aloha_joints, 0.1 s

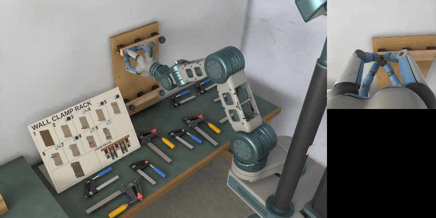R joints -79 72 27 105 0 -43 138, 736 239 417, 99 12 0, 8 -67 -74, 25, tips 0 -20 157, 21 0 157, 0 23 157, -23 0 157. Torso joints 557. Base. Camera -404 855 1119, 65 -45 -61, -57 -83 0
[-1.373, 1.253, 0.477, 1.839, 0.007, -0.747, 2.407, 0.15, 0.000, -0.020, 0.157, 0.021, 0.000, 0.157, 0.000, 0.023, 0.157, -0.023, 0.000, 0.157, 0.557, 0.000, 0.000, 0.000]

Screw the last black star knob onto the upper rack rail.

[-1.362, 1.237, 0.475, 1.849, 0.012, -0.757, 2.250, 0.19, 0.000, -0.025, 0.157, 0.025, 0.000, 0.157, 0.000, 0.027, 0.157, -0.027, 0.000, 0.157, 0.557, 0.000, 0.000, 0.000]
